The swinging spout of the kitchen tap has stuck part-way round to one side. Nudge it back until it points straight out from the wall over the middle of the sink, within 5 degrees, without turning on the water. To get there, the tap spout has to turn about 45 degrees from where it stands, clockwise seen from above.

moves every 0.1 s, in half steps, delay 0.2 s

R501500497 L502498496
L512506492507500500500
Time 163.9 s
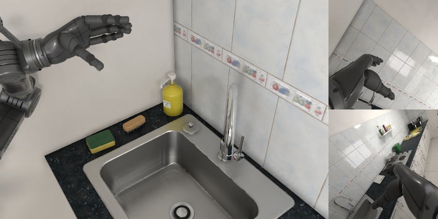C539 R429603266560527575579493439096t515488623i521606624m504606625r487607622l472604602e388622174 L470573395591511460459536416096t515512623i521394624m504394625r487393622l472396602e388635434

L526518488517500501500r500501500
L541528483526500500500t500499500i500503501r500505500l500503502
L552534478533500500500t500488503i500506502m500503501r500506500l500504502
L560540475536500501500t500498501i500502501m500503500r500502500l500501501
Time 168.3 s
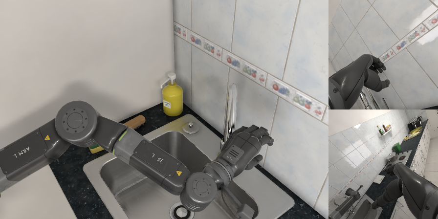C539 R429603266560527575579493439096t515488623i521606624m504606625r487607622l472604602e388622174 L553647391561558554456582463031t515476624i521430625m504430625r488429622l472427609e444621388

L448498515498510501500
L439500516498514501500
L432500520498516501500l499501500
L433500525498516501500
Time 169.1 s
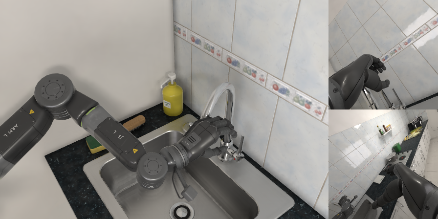C539 R429603266560527575579493439096t515488623i521606624m504606625r487607622l472604602e388622174 L531647399568559544450581469031t515476624i521430625m504430625r488429622l473428609e424620413

L466498522498512501500
L474498519498510501500
L481496515500506500500
L488496510500504500500l500500499
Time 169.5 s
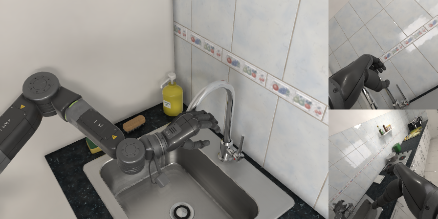C539 R429603266560527575579493439096t515488623i521606624m504606625r487607622l472604602e388622174 L522647405572560536446580474031t515476624i521430625m504430625r488429622l472428609e411627424

L493498507500504500500
L493498504
hold
hold
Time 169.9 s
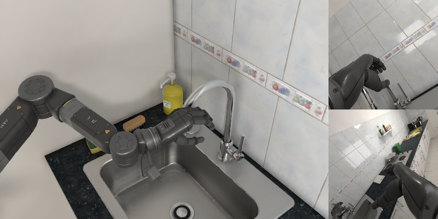C539 R429603266560527575579493439096t515488623i521606624m504606625r487607622l472604602e388622174 L520647408573560533445580476031t515476624i521430625m504430625r488429622l473428609e405632428

hold
Ll499500501
L501498497
hold
L501498497
hold
L501498497
hold
L500498493t500503500i500497500m500497500r500497500l500497500
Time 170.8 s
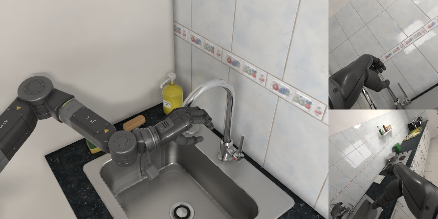C539 R429603266560528575579493439096t515488623i521606624m504606625r487607622l472604602e388622174 L519647408573560533445580476031t515476624i521430625m504430625r488429622l472428609e405632429

L498494478t500508500i500492500m500492500r500493500l500492500
L492488458501500497500t500503500i500498500m500497500r500498500l501497500
L475480440t501506500i500495500m500494500r500495500l500494500
L461472432502500499500t501502500i500499500m500499500r500498500l500499500
L448464434502500499500t500508500i500492500m500493500r500492500l500493500
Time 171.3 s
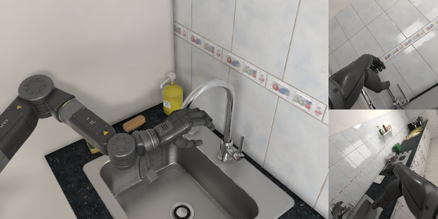C539 R429603266560528575579493439096t515488623i521606624m504606625r487607622l472604602e388622174 L519646405573560533445580476040t514480625i521425625m504425626r488425622l472423609e406630427

L443464442501500497500t500512500i500488500m500489500r500489500l500489499
L446468454501500497500t500516500i500484500m500484500r500484500l500486498
L454472466t500518500i500484500m500483500r500483500l500486496
L466478477t500518499i500486500m500482500r500486500l500487494
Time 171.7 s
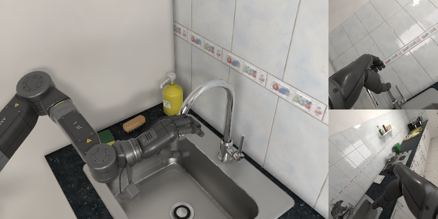C539 R429603266560527575579493439096t515488623i521606624m504606625r487607622l472604602e388622174 L508640391574558533447582477055t515488625i521418626m504418626r488417622l472415609e407627426

L475484483t500513498i500490499m500487499r500487500
Li500492498l499494496
L497496495
Lm500499500l499496498
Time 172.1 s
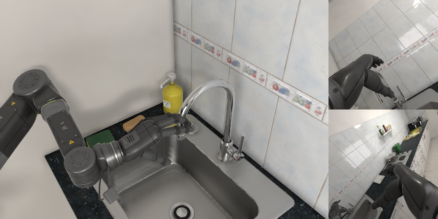C539 R429603266560527575579493439096t515488623i521606624m504606625r487607622l472604602e388622174 L500635385575557534447582477096t515510624i521398625m504397626r487398622l473400605e405625426

Li500496499
hold
hold
hold
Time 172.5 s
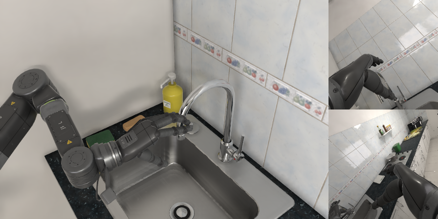C539 R429603266560527575579493439096t515488623i521606624m504606625r487607622l472604602e388622174 L500635385575558533447582477096t515512623i521397625m504394625r487393622l472398603e405625426

hold
hold
hold
hold
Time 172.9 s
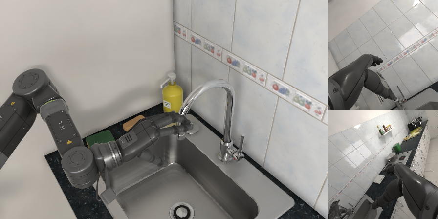C539 R429603266560527575579493439096t515488623i521606624m504606625r487607622l472604602e388622174 L500635385575558533447582477096t515512623i521394624m504394625r487393622l472396602e405625426

hold
hold
hold
hold
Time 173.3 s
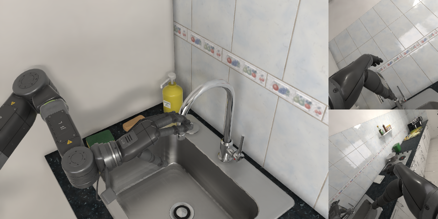C539 R429603266560527575579493439096t515488623i521606624m504606625r487607622l472604602e388622174 L500635385575558533447582477096t515512623i521394624m504394625r487393622l472396602e405625426

done
